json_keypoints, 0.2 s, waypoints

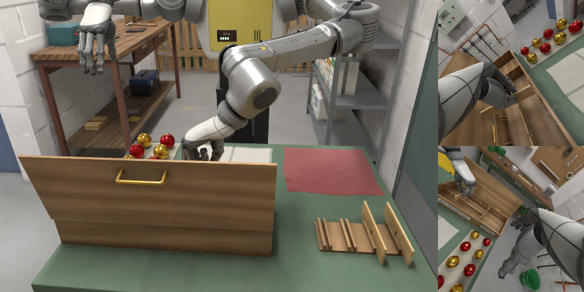R 492 -328 322, 0 0 -100, 100 0 0, 104, tips 9 -10 133, 25 112 135, 7 113 135, -11 113 131. L 709 -46 133, -1 0 -100, 0 100 0, 0, tips 17 -42 134, 26 -56 136, 7 -58 135, -11 -47 60. Base. Camera 1345 72 539, -88 -12 -47, -11 99 -3
{"right": {"points": [492.8, -328.6, 441.7, 430.6, -328.5, 321.9, 554.3, -328.5, 321.6], "thumb": [8.8, -9.9, 133.1], "index": [24.9, 112.2, 134.9], "middle": [6.5, 112.7, 135.3], "ring": [-11.4, 113.1, 131.4]}, "left": {"points": [710.3, -45.4, 252.8, 709.4, -35.7, 132.8, 709.4, -55.7, 132.8], "thumb": [17.2, -42.4, 134.3], "index": [26.5, -56.3, 135.7], "middle": [7.4, -57.9, 134.9], "ring": [-10.9, -47.1, 60.0]}, "base": [0.0, 0.0, 0.000]}

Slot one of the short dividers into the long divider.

{"right": {"points": [492.6, -328.6, 441.7, 430.6, -328.5, 321.7, 554.3, -328.5, 321.6]}, "left": {"points": [704.3, -86.8, 252.8, 704.1, -76.4, 132.8, 703.9, -96.7, 132.8], "thumb": [20.2, -64.1, 126.1], "index": [22.7, -44.6, 131.0], "middle": [6.0, -49.2, 130.1], "ring": [-10.9, -46.5, 60.4]}, "base": [0.5, 0.6, -0.001]}
